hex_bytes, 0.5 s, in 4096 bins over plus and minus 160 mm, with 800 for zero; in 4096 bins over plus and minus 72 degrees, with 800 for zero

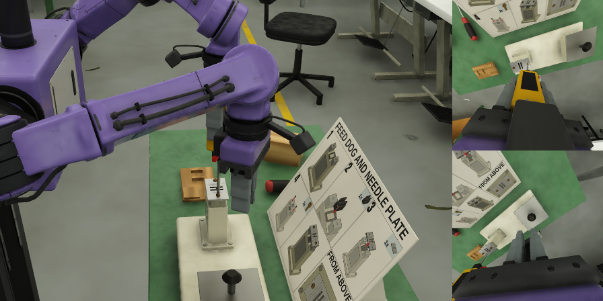R 38 492 666, 0 100 0, -35 0 -94, 15. L 0 480 876, 0 100 0, -34 0 -94, 46. Base. Camera 812, 1 52 86, 100 -2 0

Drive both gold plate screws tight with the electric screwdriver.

800800800800800800D687FD8017E98008008009C6800800800
